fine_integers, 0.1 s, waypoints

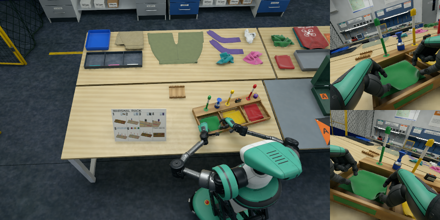R 541 -75 55, 31 40 -86, 95 -6 31, 10, tips 15 29 124, 15 65 125, 6 44 75, -10 40 66, -21 39 59. L 548 45 56, 26 -44 -86, -95 6 -31, 10, tips 15 -29 124, 15 -64 125, 6 -43 74, -10 -41 66, -21 -39 60. Base. Camera -200 637 1725, 51 -16 -84, -29 -96 0
54136,-7538,5485,-20893,-21101,-8013,1041,1453,2876,12405,1504,6477,12481,635,4357,7466,-990,4013,6574,-2136,3936,5938,54841,4460,5571,19363,-22076,7911,979,1496,-2900,12422,1546,-6409,12504,649,-4348,7423,-966,-4064,6568,-2143,-3881,5967,0,0,0

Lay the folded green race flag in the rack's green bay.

53975,-7555,5873,-20881,-21151,-8124,1206,1466,2834,12405,1443,6656,12483,625,4313,7422,-994,4013,6578,-2161,3936,5951,54691,4537,5975,19369,-22127,8009,1209,1506,-2734,12420,1547,-6635,12509,644,-4344,7354,-966,-4067,6555,-2106,-3890,5905,9,-37,1
